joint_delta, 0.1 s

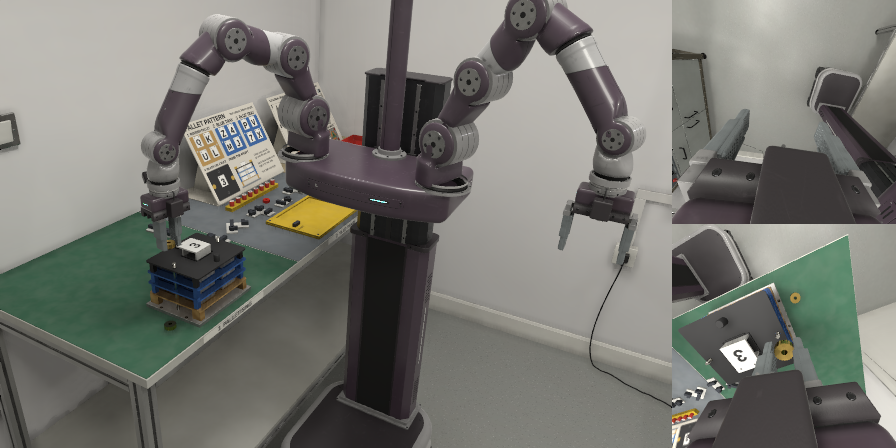R joints 21 22 39 88 0 30 -100, 418 -327 204, 1 0 -100, 98 -20 1, 27. L joints 72 24 -2 118 0 41 -72, 174 529 324, 0 0 -100, 0 -100 0, 94. Torso joints 847. Base. Camera 1266 546 817, -80 -42 -43, -48 88 4

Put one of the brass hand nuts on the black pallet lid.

R510507518509495467493473 B500500500
